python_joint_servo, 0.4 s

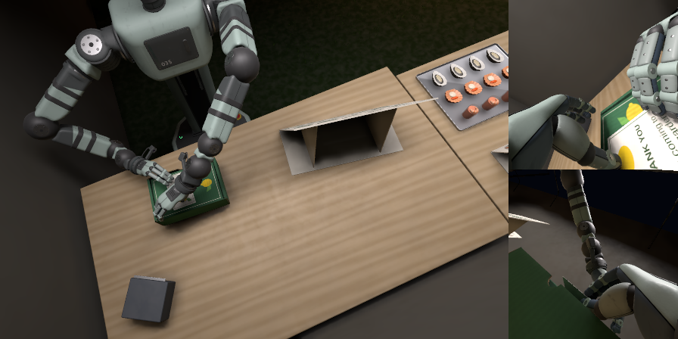R joints 63 64 53 113 -67 -11 -122, 460 -165 876, 72 58 -38, 28 27 92, 4, tips 13 33 104, 16 49 104, 4 51 106, -10 49 103. L joints 105 -6 48 66 -3 -16 -63, 557 -185 887, 8 -27 -96, -28 91 -29, 70, tips 12 2 104, 18 -80 106, 4 -81 105, -11 -81 102. Torso joints 670. Base. Camera 863 42 1732, -36 7 -93, 35 93 -6
right.servo_j([1.102, 1.117, 0.925, 1.976, -1.172, -0.190, -2.130])
right.gripper.move(0.004)
right.move_thumb(0.013, 0.033, 0.104)
right.move_index(0.016, 0.049, 0.104)
right.move_middle(0.004, 0.051, 0.106)
right.move_ring(-0.010, 0.049, 0.103)
left.servo_j([1.838, -0.101, 0.832, 1.146, -0.045, -0.271, -1.095])
left.gripper.move(0.070)
left.move_thumb(0.012, 0.002, 0.104)
left.move_index(0.018, -0.080, 0.106)
left.move_middle(0.004, -0.081, 0.105)
left.move_ring(-0.011, -0.081, 0.102)
torso.move(0.670)
base.move(0.000, 0.000, 0.000)

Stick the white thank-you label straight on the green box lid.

right.servo_j([1.102, 1.118, 0.925, 1.977, -1.172, -0.191, -2.130])
right.gripper.move(0.007)
right.move_thumb(0.014, 0.034, 0.104)
right.move_index(0.017, 0.052, 0.104)
right.move_middle(0.004, 0.057, 0.107)
right.move_ring(-0.011, 0.055, 0.104)
left.servo_j([1.832, -0.100, 0.831, 1.145, -0.050, -0.268, -1.098])
left.gripper.move(0.068)
left.move_thumb(0.013, 0.000, 0.105)
left.move_index(0.018, -0.080, 0.105)
left.move_middle(0.004, -0.080, 0.105)
left.move_ring(-0.011, -0.080, 0.102)
